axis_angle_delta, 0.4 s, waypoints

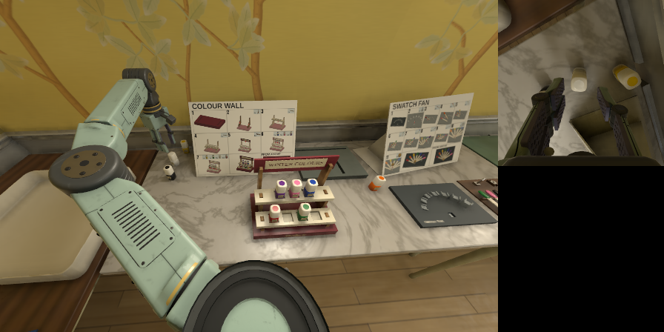R 755 394 118, -1 0 -100, 95 -30 -1, 45. Base. Camera 236 7 547, 70 6 -71, 9 -100 0

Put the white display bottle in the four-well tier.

position: -0.3 0.0 -4.9; rotation: -0.08 -0.16 -0.98 3.1
